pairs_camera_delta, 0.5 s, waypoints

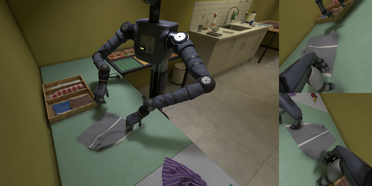R -243 57 958, 0 71 70, -26 68 -69, 46, tips 13 -5 124, 21 56 125, 4 56 126, -13 57 122, -28 77 110. L -42 215 892, 3 76 64, 99 -9 7, 36, tips 14 -3 124, 21 -55 125, 4 -54 124, -12 -56 122, -28 -76 109. Base. Camera 732, 2 -79 -61

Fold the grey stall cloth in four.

R: position x=+34 y=+55 z=-21 rotation rx=+5.5 ry=-3.1 rz=-4.9 grip=+1 thumb thumb_x=+0 thumb_y=+0 thumb_z=+0 index index_x=+0 index_y=+0 index_z=+0 middle middle_x=+1 middle_y=+0 middle_z=+0 ring ring_x=+0 ring_y=+0 ring_z=+0 little little_x=+0 little_y=+1 little_z=+0 | L: position x=+2 y=+3 z=+2 rotation rx=+0.1 ry=+0.3 rz=-0.3 grip=+1 thumb thumb_x=+0 thumb_y=+0 thumb_z=+0 index index_x=+0 index_y=-1 index_z=+0 middle middle_x=+0 middle_y=-1 middle_z=+1 ring ring_x=+0 ring_y=+0 ring_z=+0 little little_x=+0 little_y=+0 little_z=+0 | base forward=+0 left=+0 turn_left=+0.1
